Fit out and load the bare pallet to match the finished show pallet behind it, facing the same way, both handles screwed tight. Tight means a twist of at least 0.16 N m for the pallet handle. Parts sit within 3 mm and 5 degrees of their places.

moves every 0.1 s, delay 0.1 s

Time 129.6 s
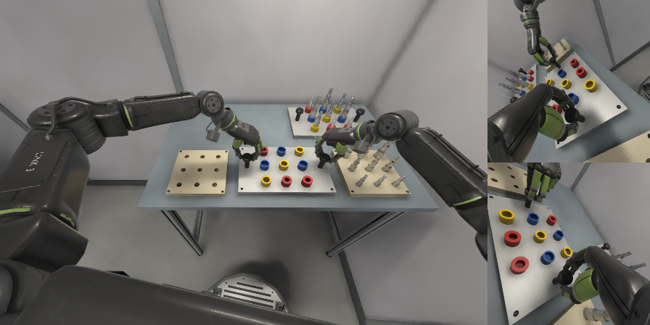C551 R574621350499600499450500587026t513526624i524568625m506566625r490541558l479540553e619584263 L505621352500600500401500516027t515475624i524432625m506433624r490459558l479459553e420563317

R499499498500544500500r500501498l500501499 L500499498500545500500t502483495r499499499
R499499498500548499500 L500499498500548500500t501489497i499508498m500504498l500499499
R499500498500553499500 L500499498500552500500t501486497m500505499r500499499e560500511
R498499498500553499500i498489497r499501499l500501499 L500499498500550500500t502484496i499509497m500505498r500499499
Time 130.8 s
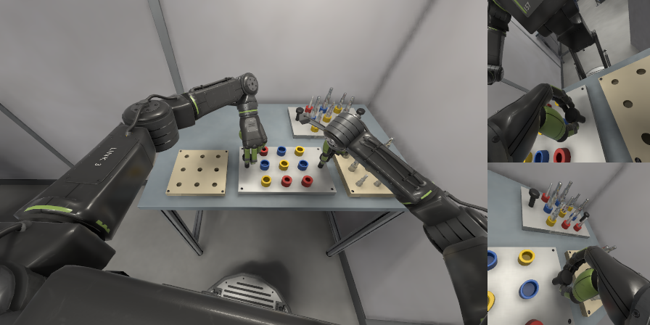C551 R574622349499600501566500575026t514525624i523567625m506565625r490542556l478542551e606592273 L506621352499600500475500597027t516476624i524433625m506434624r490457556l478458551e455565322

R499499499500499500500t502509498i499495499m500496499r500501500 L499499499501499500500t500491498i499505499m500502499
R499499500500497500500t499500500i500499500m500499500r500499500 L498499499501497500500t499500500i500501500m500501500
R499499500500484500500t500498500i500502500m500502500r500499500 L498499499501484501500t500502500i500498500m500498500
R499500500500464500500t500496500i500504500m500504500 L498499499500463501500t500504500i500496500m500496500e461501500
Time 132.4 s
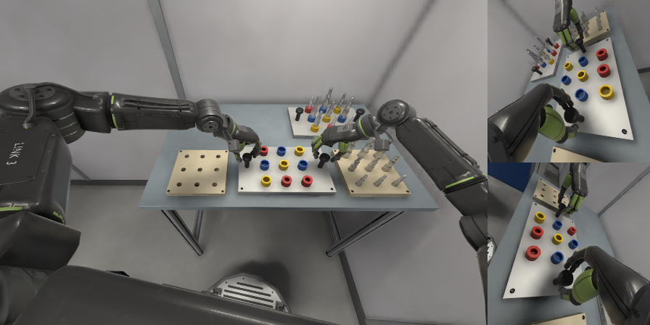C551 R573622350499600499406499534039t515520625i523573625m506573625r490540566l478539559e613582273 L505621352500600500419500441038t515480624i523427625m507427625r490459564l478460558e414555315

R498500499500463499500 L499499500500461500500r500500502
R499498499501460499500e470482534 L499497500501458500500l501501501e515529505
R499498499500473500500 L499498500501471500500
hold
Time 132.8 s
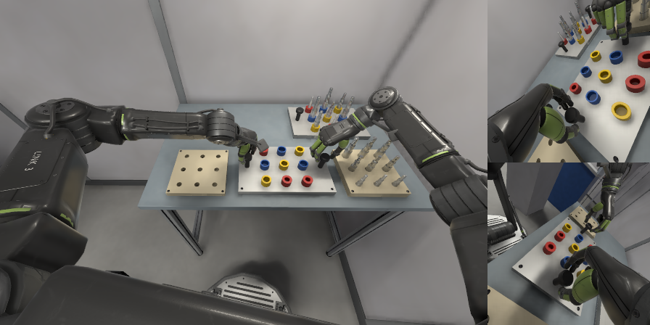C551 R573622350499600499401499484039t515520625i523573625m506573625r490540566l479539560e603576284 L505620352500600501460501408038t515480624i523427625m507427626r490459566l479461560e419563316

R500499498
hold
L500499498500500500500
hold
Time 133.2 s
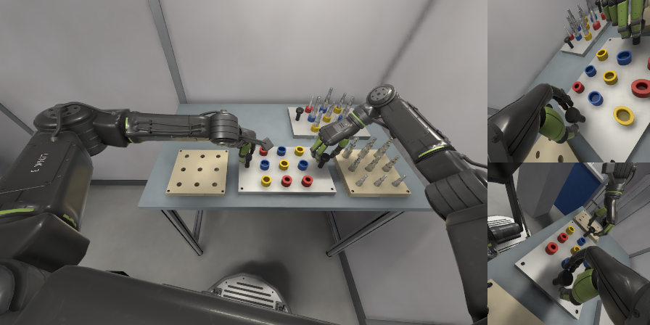C551 R573622350499600499401499484039t515520625i523573625m506573625r490540566l479539560e602576285 L505620352500600501461501408038t515480624i523427625m507427626r490459566l479461560e419563317

Rt500506500i500495500m500495500 L500500499500501500500t500496500i500505500m500505500
R499499499500501500500
R500499499501502500500i500495500m500495500 L500500498500502500500t500496500i500505500m500506500
R500499498501503500500t500500499i500495500m500495500 L500499498500503500500t500497500i500505500m500505500
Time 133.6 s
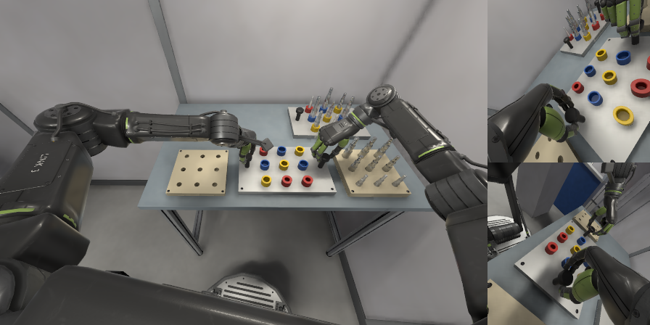C551 R573622350499600500401499486030t515524625i523569626m506568625r490540566l479539560e603576284 L505621352500600501458501409030t515476624i523431626m506432626r490459566l479461560e419563316

R499499498500504500500t500504499i500498500m500499500 L499499499500504500500i500502499m500502499l500500499
R499499498500505500500t501511498i500495499m500497499r500501498l500500498 L499499499500505500500t501490498i500505499m500505498r500500497l500500498
R500499499500514500500t502519496i499493498m500495498r500500497 L499499499500514500500t501483496i499508498m499507497l501500497
R500499499500528500500t503520495i499492497m500493497l501500497 L500499498500528500500i499509498m499508497e489488496
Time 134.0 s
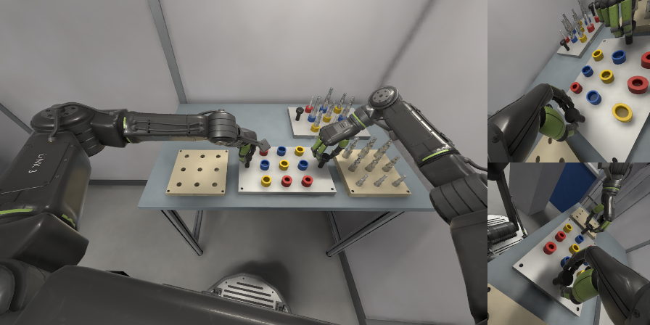C551 R573622350499600499400499497028t514525624i524568626m506567625r490540564l479539558e606578281 L505621352500600501448501414028t516475624i524432625m506433625r490459564l479461558e417563316

R500499498500537500500t503520495i498490497m500492497r500500497 L500499498500537500500t501482495i499511497m500509497r500500497l501500497
R500499498500538500500r500500497l501500498e524506472 L500499499500538500500
R499498499500536500500l500500498 L500499499500537500500r500500497l500500497
R499499499500535500500t504519495r500500497l500500498 L500499499500535500500m500510497r499500497
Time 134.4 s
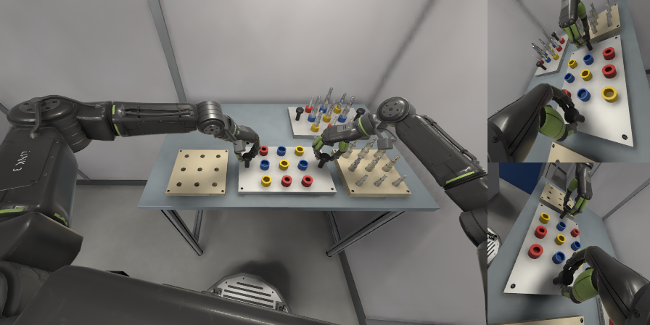C551 R573622350500600499416500555027t514526624i524568625m506567625r490540561l479539555e616581270 L505621352499600501409500460026t515474624i524432625m507433625r491460561l479461555e414559315

R500499499501536501500 L500499499500536500500
R500499499501537501500m500492497r500501497l500501498 L500499499500538499500m499509497r500499497l500499498e514510506
R499499499500538500500 L500499498499539499500
R499499499500541500500 L500499498500541500500
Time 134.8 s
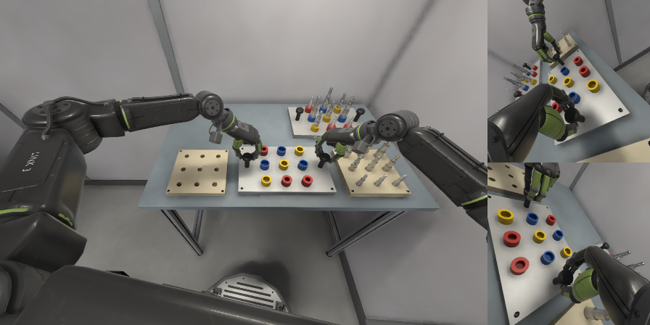C551 R573622350499600500458500591027t514526624i524568625m506567625r490541558l479540553e621581263 L505621352500600500401500514026t515474624i524433625m506433625r490459558l479460552e419562317

R499499499500544500500r500501498l500501498 L500499498500544500500r499499498l500499499
R500499499500548500500 L500499498500547500500
R500499499500552500500 L500499498500551500500e556500513
R499499499500553500500r499501499l500501499 L500499498500551500500r500498499l500499499
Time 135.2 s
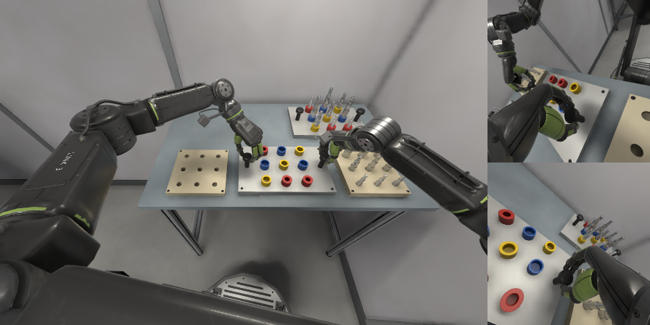C551 R573622350499600500519500598027t514526624i524568625m506567625r490541556l478541551e617584266 L505621352500600500428500570026t515475624i524433625m506434625r490458556l478459552e437566321

R499499499500551500500 L500499498500544500500
R500499499500542499500 L500498498500532501500
R499499499500523499500 L499498498501517501500
R500498499499507499500t505520495r500501500
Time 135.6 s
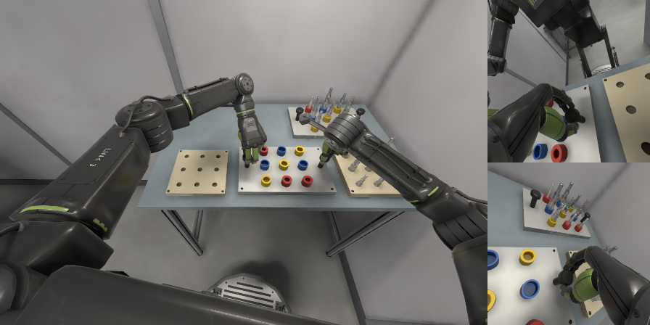C551 R573622349499600501569500572027t513526624i523567625m506567625r490542556l478542551e607588275 L506621352500600499469500595026t515475624i524433625m506434625r490457556l478458551e453565322

hold
hold
R500499499500498500500t503512497i499494498m500495498 L499499499500498501500t501489498i499506499m500504499
R500499500500493500500t500502500i500499500m500499500 L499499499500492501500t500498500i500501500m500501500
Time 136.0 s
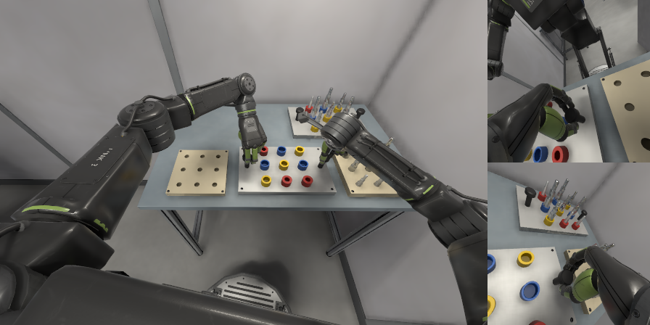C551 R573622349499600501569500572027t515525625i523568625m506566625r490543556l478542551e607588275 L506621352499600500468500595027t515475624i524433625m506434625r490457556l478458551e453565322

R500499500499474500500t499498500i500502500m500502500 L499499499501474500500t500502500i500498500m500498500e473500501
R499499500499455499500t499497500i500504500m500504500 L499499499501455500500t500503500i500496500m500496500
R499500499499446499500t500496499i500506500m500506500r500499501l500499501 L497499500500446500500t501504500i500495500m500495500
R500499499500445500500i500504500r500500503 L497499500500445499500e444499489
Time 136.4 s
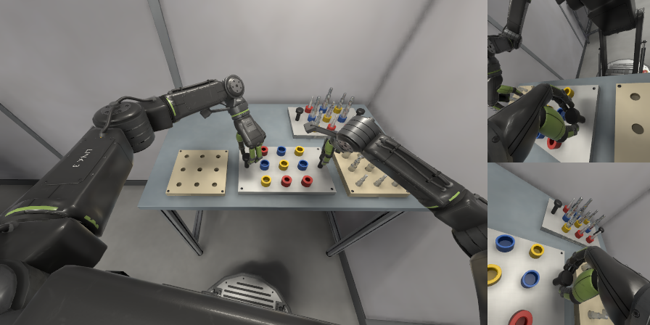C551 R573622350500600500520500598034t514522625i523571625m506570625r490543556l478542551e616585267 L505621352499600500423499563034t515479624i524430625m506431625r490457556l478458551e434566321

R501498499500449501500r500499504l500499504e517485485 L498499499501448499500t501501500m500496500r500501502l500501501
R501498500500453501500t501500500r500498507l501498506 L499498499501452499500i500499500r500504504l501503503e464485490
R500499500500458501500 L499499500501457499500t500499500r500501505l501502505
R500499500500463501500r500499505l500500503 L499499500500463499500r500501503e485480495
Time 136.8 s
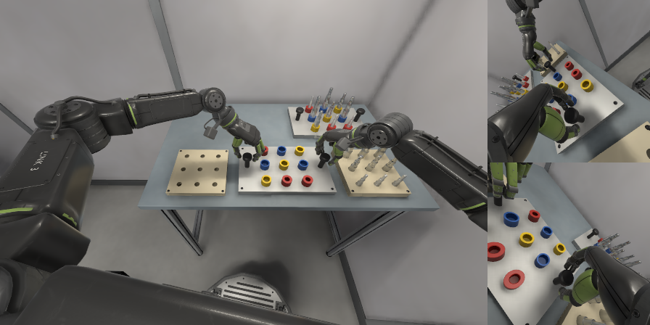C551 R573622350500600499452500587039t515520624i523573625m506573625r490540563l478540557e621580263 L505620352499600501400499497038t516480624i524427625m506427625r490459559l479461554e418560317

R499498500500467501500r500500502l500500502 L499498499500467499500r500499505l500500502
R499498499500468501500r500500502 L499499498500469500500l500499503
R499498499500468500500e487497517 L499499497500469500500e497498499
R499499499500468500500l501500501 L500499498500468500500r500500502l500500503
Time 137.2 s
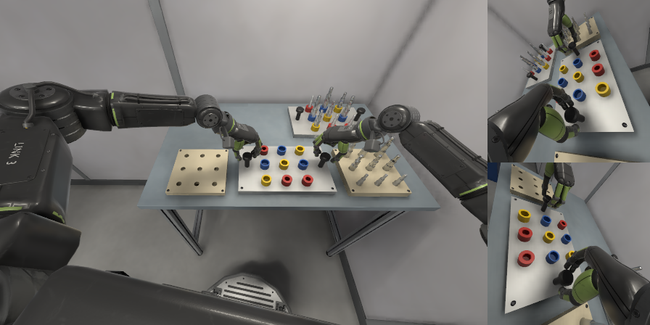C551 R573621350499600499416500554038t515520624i523573625m506573625r490540566l478540559e617580269 L505620352499600500413500451038t516480624i524427625m506427625r490459564l478460557e414554315

R499499499500468500500 L499499500500467499500
R499500499500462500500 L500499500501465499500r500501501
R499499499500453500500 L500498499501461500500r500501501
R499498499500462500500e470483532 L500498499501469500500l501500501e513535502
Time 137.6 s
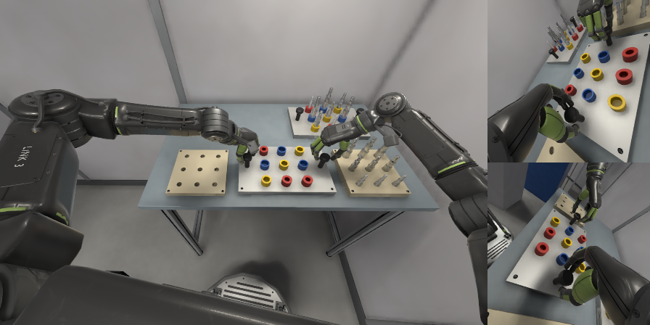C551 R573622350499600499400499499038t515520624i523573625m506573625r490540566l479540559e606578281 L505621352500600501449501414038t516480624i524427625m506427625r490459566l478461559e418557317

R499497499500482500500 L499499500
L498500499
L500497499500500500500
hold
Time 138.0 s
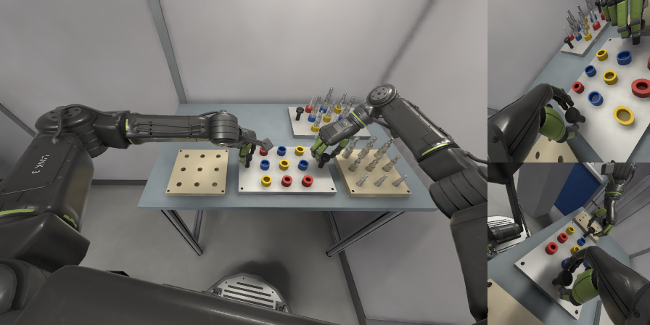C551 R573622350499600499401499483038t515520624i523573625m506573625r490540566l479540559e603574285 L505620352500600502460502408038t516480624i524427625m506427625r490460566l479461560e419565316

hold
hold
hold
L500500499
hold
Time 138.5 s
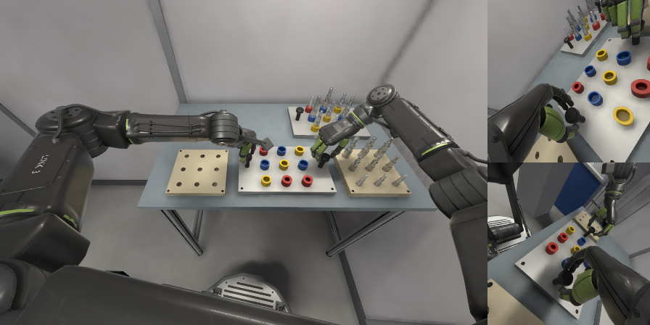C551 R573622350499600499401499483038t515520624i523573625m506573625r490540566l479540559e603574285 L505620352500600501460501408038t516480624i524427625m506427625r490460566l479461560e419565316

hold
Rt500501500i500499500 Lt499499500i499502500m500501500
R500499499501501500500t500504500i500495500m500496500 Lt499495500i499505500m500505500
R500500499501502499500 L500499499500502500500i500505500
R499499498500502499500t500504500i500495500m500496500 Lt500495500i500505500m500505500
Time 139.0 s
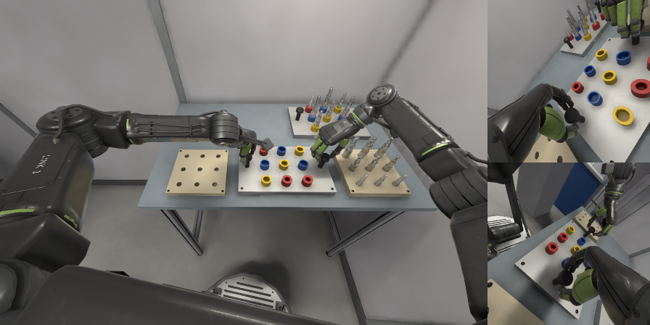C551 R573622350499600499401499484034t515522624i523571625m506571625r490540566l479540559e604574284 L505621352500600501460501408033t515477624i523430625m506429626r490460566l479461560e419565316

R499499498500503500500t500504500i500495500m500496500 L499499499500502500500t501500500i500505500m500505500
R500499499500505501500t500499500i500495500m500496500 L499499499500504500500t501493499i499503499m500503499r500500499l500500499
R500499499500508500500t500502500i500499500m500499500 L499499499500509500500t501486496i499506498m500505497r500500497l500500497
R500499499500521500500t501510498i499496499m500497499r500500498l500500499 L499500499500522500500t501480494i499508497m500507496e490494496
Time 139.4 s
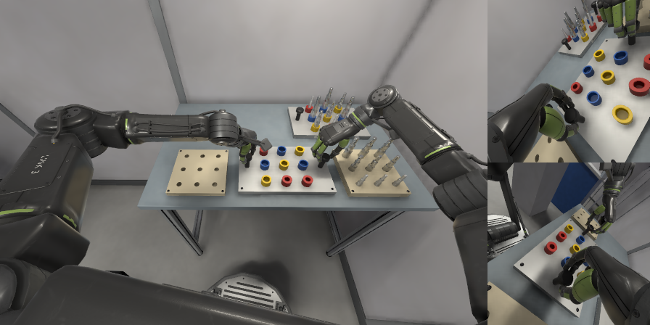C551 R573622350499600499400499490030t515523624i524567626m506567625r490540566l479540559e606575283 L505621352500600501454501411029t515476625i524432626m506433626r490460566l479461559e418564316

R500499499500534500500t502517496i499493498m500495498r500500497l500500497 L500500499500534500500i499509497m500507497r500500497e489487496
R501499498500539500500t503519495i499491497m500493497 L500499499500538500500t500482495i499511497m500508497r500500497l501499498
R500499498501537500500t503519495i499489497m500492497r500500497 L500499499500537500500m500508498l501499498
R500499499501535500500m500491497r500500497l501501498 L500499500500536500500i499510498r500500497l501499498
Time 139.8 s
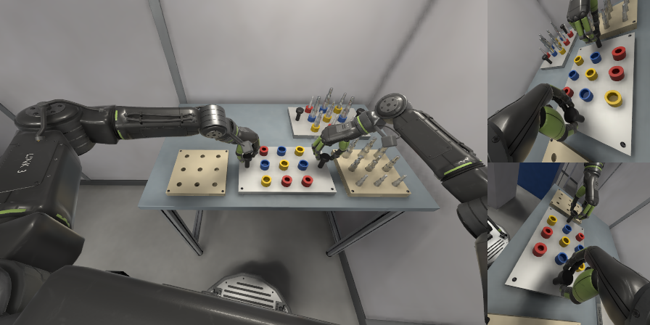C551 R573622350500600499407500538027t514526624i524567625m506567625r490540563l479540557e616578271 L505621352500600500418500442027t515474624i524433625m506433624r490460562l479460556e414560315

R500499499500535501500l501501498 L500499500500536500500r500500497l500500498
R500499499500537501500r500500497l501501498 L500499500500536499500e510508504
R499499498500538500500t504516496i498490498m499493498l500500498 L500499499500538499500r500499497l500500498
R499499498500539500500t504518495i498489497m499492497r500501497l500500498 L500499499500540500500
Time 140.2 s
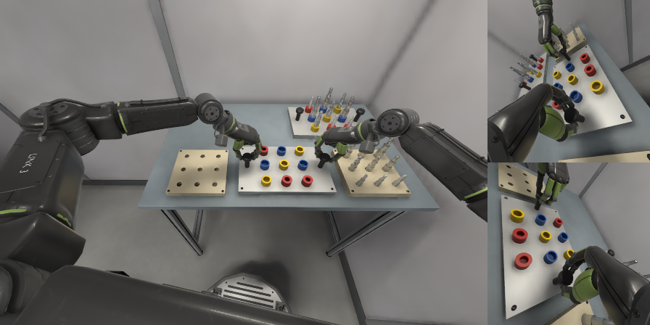C551 R573622350499600500440500580027t514526624i525567625m507567625r490540560l479541554e622578264 L505621352500600500400500492027t515475624i524433625m506433625r490460559l479460554e418563316

R500499499500541500500l500500498 L501499499500542500500
R500499499500543500500r500501498l500501498 L501499499500544500500r499499499l500499498e540506512
R499500498500548500500r500501498 L500499499500548500500
R499500498500553500500 L501499498501552501500
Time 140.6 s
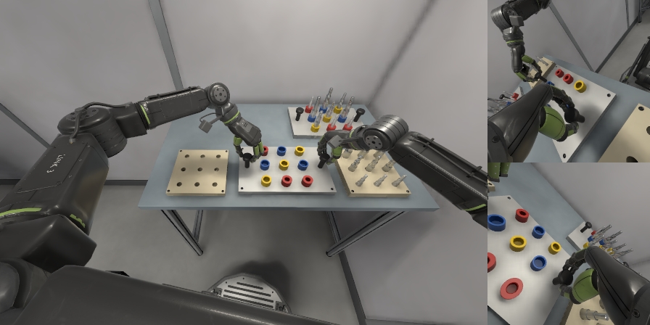C551 R574622350499600500507500600026t514526624i525567626m506566625r490541557l478541551e620580265 L506621352500600500420500561027t515475624i524433625m506433625r490458557l478459551e433567321

R499499499500553500500 L501499498500549501500r500498499
R499499499499549500500r499502499 L500499498500541501500e552495504
R499499499499534499500 L500499498500526501500
R499499499500515499500 L500498498500511501500
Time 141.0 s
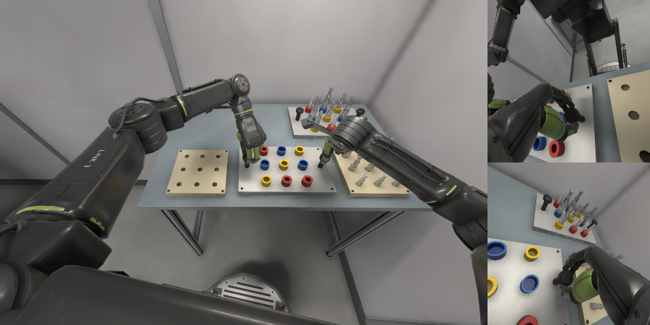C551 R573622350498600501565500576026t514525624i525567625m506566625r490542556l478542551e609584275 L506621352500600500464500593027t516475624i524433625m506433625r490457556l478459551e452566322

hold
hold
R500499499499498500500t503512497i498493498m500495498 L500499498500499501500t499488497i499507498m500505498
R500499499499493500500t501503500i500498500m500499500 L500499498500493501500t500497500i500502500m500501500
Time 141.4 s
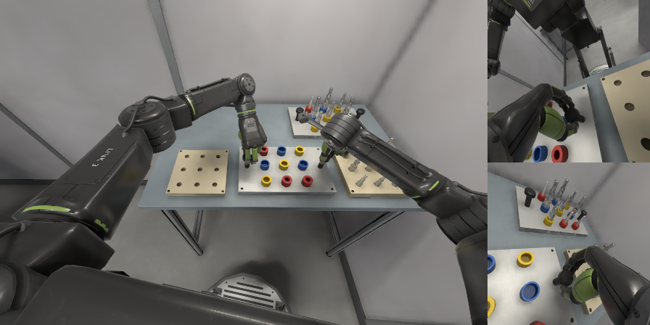C551 R573622350499600501570500572026t514525624i525567625m506566625r490543556l478542551e609584276 L506621352500600500468500595027t516475624i524433625m506433625r490457556l478459551e453566322

R500499499499474500500t500498500i500501500m500502500 L500499499501474501500t500502500i500498500m500498500
R499499499500455500500t499497500i500504500m500504500 L499499499501455501500t500503500i500496500m500496500e451503498
R499499499500447500500t499496500i500505500m500505500 L498499499500447500500t501504500i500495500m500495500
R499499499500447500500 L498499498500447499500e444498489
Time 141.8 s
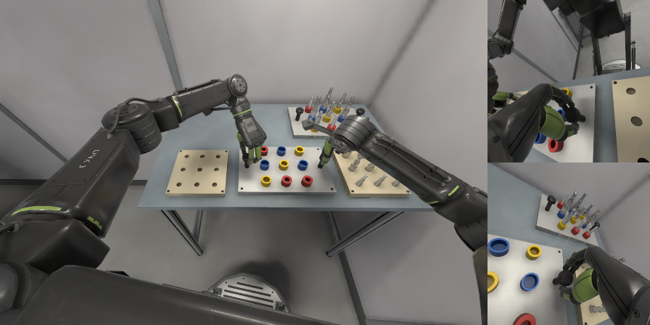C551 R573622350499600500530501595032t514522624i524570626m506569625r490543556l478542551e618581267 L506621352499600500429499571032t515478624i525430626m506431625r490457556l478459551e435566321

R500498500501451501500t500499500i500503500r500499502l500499502e516485485 L498499498500451499500t500501500i500497500m500497500r500501502l500501501
R500498500501455501500m500502500r500498504 L498499499500455499500i499499500r500504504l500502505
R501498500501459501500t501500500r501497505l501498505 L498499499500458500500t499500500r500501505e473485491
R500498500500463501500r500499506l500499503 L499499499500463500500r500501503
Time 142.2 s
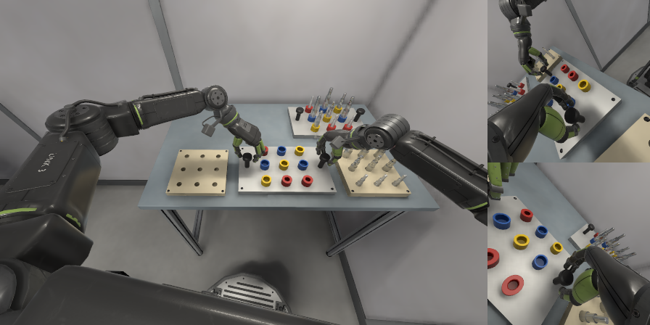C551 R573622350500600499460500592038t514520624i524573626m506572625r490541558l478541553e622576263 L505621353500600500400500507038t516479624i524426626m506427625r490459559l478460553e418562317

R499498500500467501500 L499499499500467499500r500499504e489481496
R498499499500468500500i499500500r500500504l500500502 L499499498500468499500l501500502
R499499499501468500500e492501509 L499498498500468500500r500499503e497494499
R499499499501467500500r500500502 L500499497500467500500r500500502
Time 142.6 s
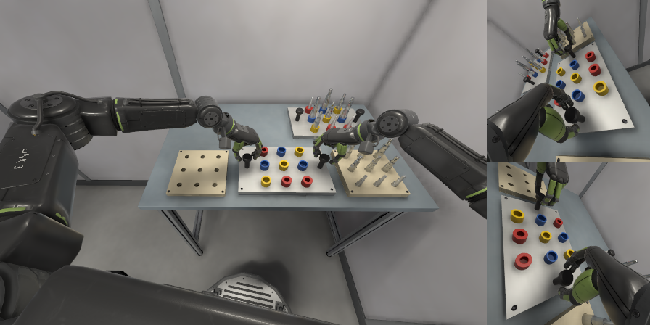C551 R573623350499600499421500562038t515520624i524574626m506573625r490540564l478540556e619577268 L505622352500600500409500458038t515480624i524426626m506427625r490459563l478461556e414556315

R500499499500466500500l500500502 L500499499500466500500l500500502
R499498500500461500500r500500501 L500497500501465500500r500501501
R499500499500454499500 L499499500501462500500r500501501l500500502e511540502
R498498499500461499500l501500501 L499499500501468499500r500501501
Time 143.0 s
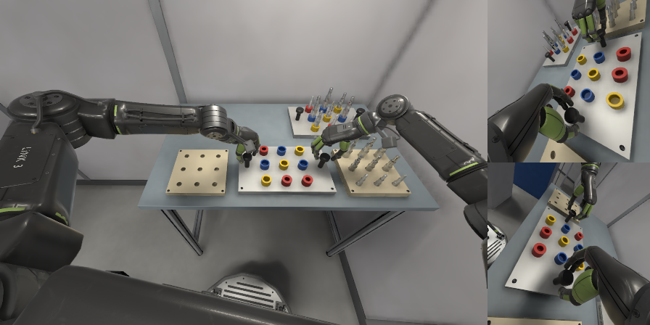C551 R573622350499600500401499511038t515520624i523574626m506573625r490540566l478540559e608575281 L505620352500600501441501419038t515480624i524427626m506427625r490459565l478461559e417563316

R498498499500480500500
L500498499500496500500
hold
L500499498
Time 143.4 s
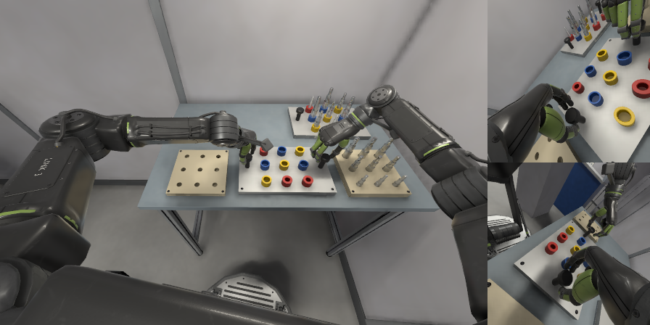C551 R573622350499600499401498483038t515520624i523574626m506573625r490540566l479540559e604574284 L505621352501600501461502408038t515480624i524427626m506427625r490460566l478461560e419567316

hold
Rt500505500i500494500m501496500 Lt500495500i500506500m500505500
R499499499500501499500 L499500499500501500500
R500499499500502499500t500505500i500494500m500496500 L500500498500502500500t500495500i500506500m500505500
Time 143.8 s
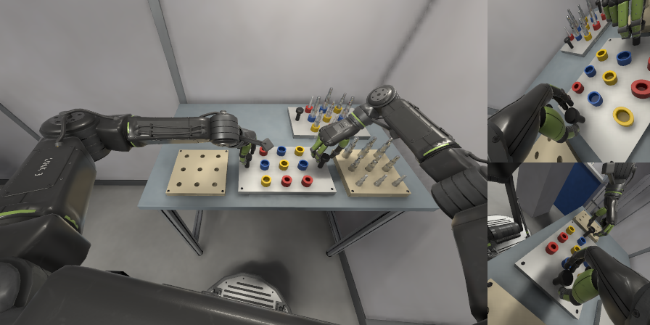C551 R573622350499600499401499484034t515522624i523571626m506571625r490540566l479540559e604574284 L505621352501600501460502408033t515478624i524429626m506429625r490460566l478461560e419567316

R500499498500502500500t500499500i500495500m500496501 L500499498500502501500t500501500i500505500m500505500
R500499498500503500500i500499500m500496501 L500499499500503500500t500497499i500503499m500501499
R500499499500504500500t500501500i500498499m500501500 L500499499500505500500t501489497i499506498m500504498r500500498l500500498
R500499499500508500500t501509498i500495498m500498498r500500499l500500499 L499499499500508500500t501481495i499509497m500506497r500500497l501500497
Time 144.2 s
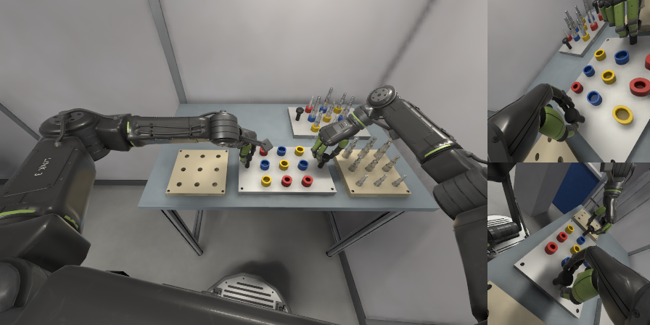C551 R573622350499600499401499488031t515522624i524568626m507568626r490540566l479540559e605574283 L505621352500600501456501410029t515476624i524432626m506432625r490460565l478461559e418567316

R500499499500521500500t502516497i499491498m500495497r500500497l500500497 L500499499500521500500t501481495i499510497m500507497e491492497
R500499499500534500500t502520495i499489497m500492497 L500499499500534500500m500507498r500500497l501499497
R500499498501539500500t502513497i499492498m500496499r500500497 L500499499500539500500r500500497e491488497
R500499498501538500500t503514497i498491498m499495499r500500497l501501498 L500499499500538500500l500500498
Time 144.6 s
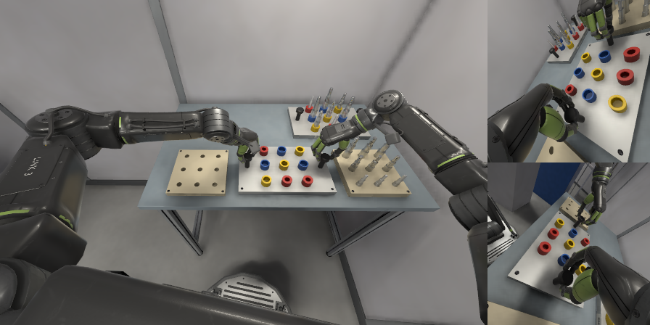C551 R573622350500600499405500531027t513525624i525567625m507567624r490540563l479540557e614577274 L505621352500600500422500437027t515475624i524433625m506433624r490460561l479460555e414563314

R500499499500536501500t504516496i498490497m499494498l501501498 L500499499500536500500t502483496r500500497l500500498
R500499499500536501500t504518495i498489497m499493497r500500497l501501498 L500499499500536500500
R500499499500537500500t504514497i498491498m500495499r500500497l500500498 L500499499500537500500i498510498r500499497l500499498
R500499498500538500500t503512497i498492498m500497499l500500498 L500499499500538499500e518510507
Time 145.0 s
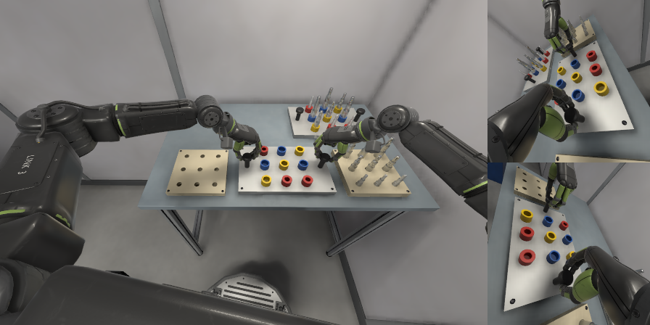C551 R573622350499600500430500571027t514525624i524567625m506566624r490540560l479541554e621577265 L505621352499600500402499479027t515475624i524433625m506433625r490460559l479460553e416564315

R500499498500539500500t503514497i498491498m500496499r500501497l500500498 L500499499500540499500
R500499499500541500500t503516496i499489497m500494498l500501498 L500499499500542500500r499499499l500499498
R500499499500543500500t504518496i499488497 L501499498500543500500e539505512
R500499499500547500500r499501499 L500499498500547500500
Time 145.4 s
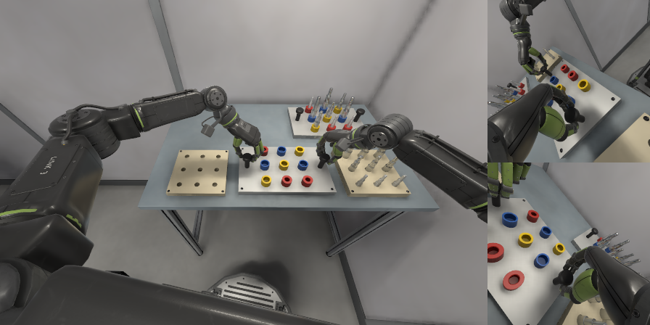C551 R573622350499600500482500598027t514525624i524567626m506567625r490541557l479541552e622577264 L505621352500600500408500539027t516475624i524432626m506433625r490459557l478459552e428567319

R499499499500551500500 L500499498500551500500t501482495r500499499
R499499499500552499500t503517495r499501499 L500499498500548500500
R499499499500550499500 L500499498501541501500
R499499499500535499500 L500499498501526501500e535494502
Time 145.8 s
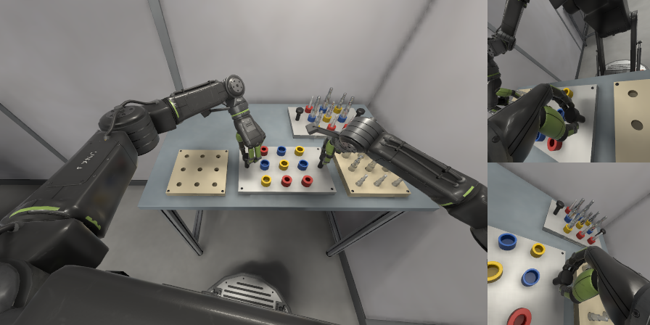C551 R573622350499600501553500585027t514525624i525567626m506566625r490542556l478542551e612582274 L505621352500600500454501589027t516475624i524433626m506433625r490458556l478458551e450567322

L500498498500511501500
R500499499499503500500t505518495r500501499
hold
Rt504511498i498493498m500497499 Lt500484496i499509497m500505498r500499500
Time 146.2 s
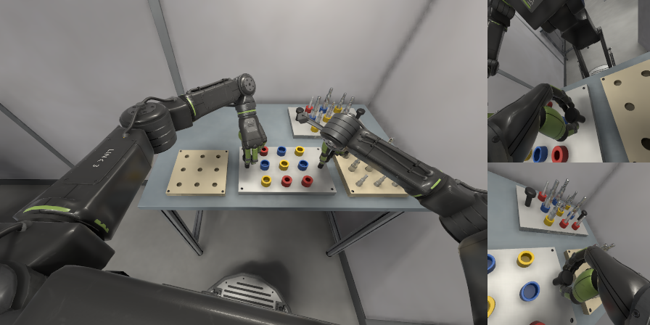C551 R573622349499600500570500571027t514525624i525567626m506566625r490543556l478542551e609583276 L506621352500600499469501595027t516475624i524433626m506434625r490458556l478458551e453566322

R499499499500499500500t501505499i499497499m500499499 L500499499501499501500t500493498i499504499m500502499
R499499499500496500500t499500500i500501500m500501500r500499500 L500499499501496501500t500501500i500499500m500499500r500501500
R500499499500480500500t499498500i500502500m500503500 L499499499501480500500t500503500i500497500m500498500r500501500
R500499500500460500500t499496500i500504500m500504500 L499499499501459500500t500504500i500495500m500496500e453503498
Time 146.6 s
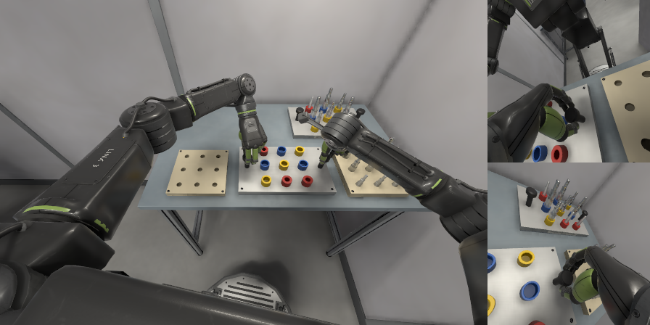C551 R573622350499600500565500576029t514524624i524568626m506567625r490542556l478542551e612582274 L506621352499600500464500593030t516477624i524432626m506433625r490458556l478458551e449567322

R499499499500449500500t500495500i500506500m500505500r500500503l500499502 L498499499500448500500t500503500m500495500
R499498498500446500500t501496500i500504500r500499503l501497503 L497499499500446500500t500502500i500496500r500500502l500501501
R499498499500449501500t501499500r500499507l500498505e518484483 L497499499500450499500i500498500r500502503e451498487
R500498500501455501500t501501500m500501501l500499503 L498498499500454499500t499500500m500499501r500501506l500501504
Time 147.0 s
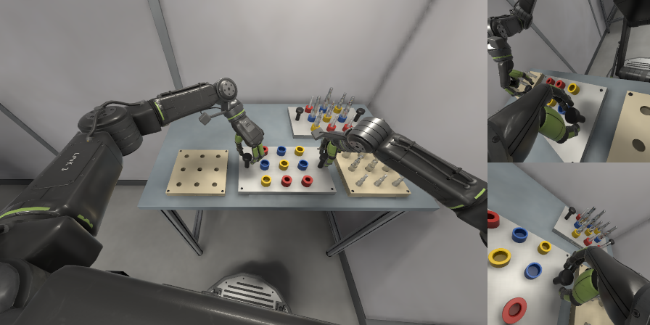C551 R573622349500600499497501600039t514519624i524573626m506572625r490541559l479540554e621577264 L506621352499600500410499544038t516480624i524426626m506428625r490458557l478459551e426567319

R500498501501459501500r500500503l500500502 L499499500500458500500i500501500r500501504e471485491
R500499500501461501500r500500502l501500502 L499500499501462500500r500500503l501501506
R500498500501464501500r500500502 L499499499501464499500r500500502
R499498499500466500500 L499499498500466499500r500500502l501501504
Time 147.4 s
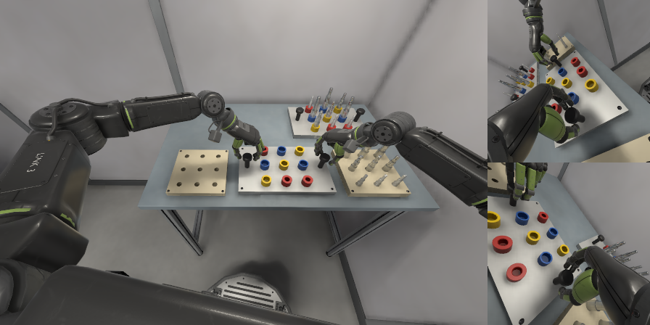C551 R573622350499600500441500581039t514520624i524573626m506573626r490540564l479539557e622575264 L505621353499600501401499485038t515480624i524427626m506427626r490460562l478460556e415560315

R498498499500466500500r500500502l500500502 L499499498500466499500r500500502l500500502
R499499500500465500500 L499499498500465500500r500500502
R499499500500464500500 L499499499500464500500r500500502l500500501
R499499499500460500500 L500498500501463499500e506542499
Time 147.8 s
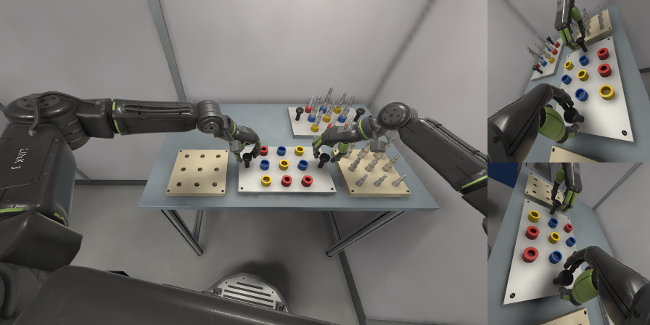C551 R573622350499600499409500541038t514520624i524573626m506573626r490540566l479539559e615576273 L505621352500600501422500438038t515480624i524427626m506427626r490460565l478461559e415557315

R499499499500454500500 L500498500501461499500
R498498499500461500500 L497500500500468500500
R498498498500480500500 L499498500500484500500
R500499498500494499500
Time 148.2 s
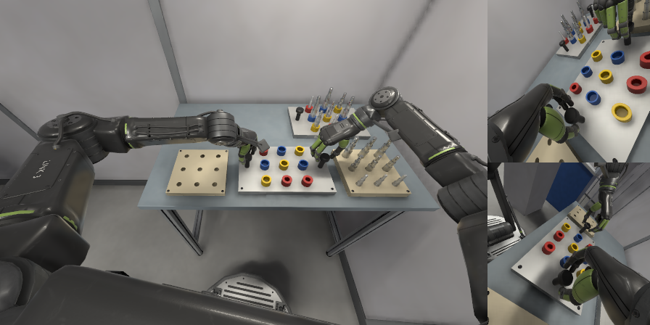C551 R573622350498600499401498485038t514520624i524573626m506573626r490540566l479539559e604574284 L505621352501600501459502409038t515480624i524427626m506427626r490460566l479461560e419569315

hold
hold
L500499499
Rt501505500i499494500m500494500 Lt500495500i500506500m500506500
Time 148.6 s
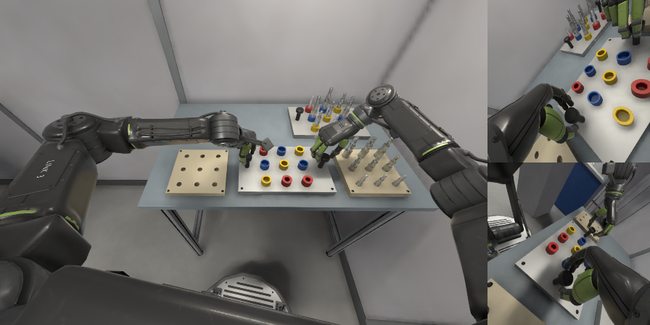C551 R573622350499600499401499483038t514520624i524573626m506573626r490540566l479539559e603574285 L505621352500600501460501408038t515480624i524427626m506427626r490460566l479461560e419569316

R500499499501501500500 L500499499500501500500
R500499498501502500500t500505500i500494500m500494500 L500499498500502500500i500506500m500506500
R500499498500503500500t500501500i500499500m500499500e502497499 L499499498500502500500t500499500i500501500m500501500
R500499499500503500500t501508498i500496498m500497498r500500499l500500499 L499499499500503500500t501493498i499504498m500503498r500500499l500500499
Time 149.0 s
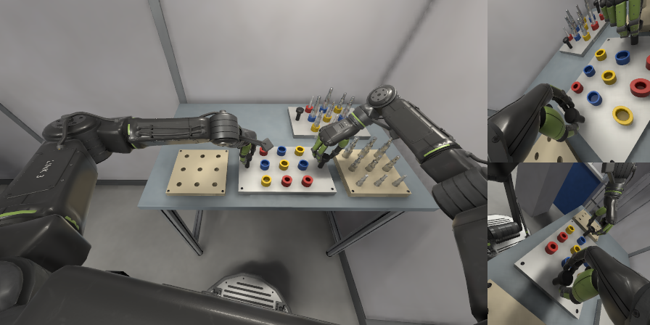C551 R573622350499600499401499486030t514523625i524568626m506567626r490540566l479539559e604574284 L505621352500600501459501409030t515477624i524432626m506432626r490460566l479461560e419569316

R500499499500504500500t502515496i499493498m500494497r500500497l501500497 L500500499500505500500t501486497i499508498m500507497r500500497l501500497
R500499498500508500500t502518495i499490497m500492496 L500499499501508500500t501482495i499510497m499509496
R500499498500522500500r500500497 L500499499500521500500t501483496i499509498r500500497e490492497
R500499499500535500500t503517496i498490498m500492498r500500497l501501498 L500499498500535500500t501482495i498509497r500500497l501500497
